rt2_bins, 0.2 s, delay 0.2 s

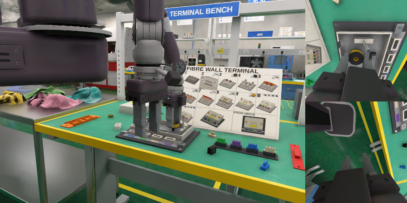R 239 -135 134, 0 0 -100, 97 26 0, 38. L 497 93 46, -1 0 -100, -94 -34 1, 43. Base. Camera -15 -557 308, 52 83 -21, 85 -53 2

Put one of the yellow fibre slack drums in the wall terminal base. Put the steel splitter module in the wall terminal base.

0 128 128 128 128 128 128 152 128 128 125 128 128 128 165 128 128 128
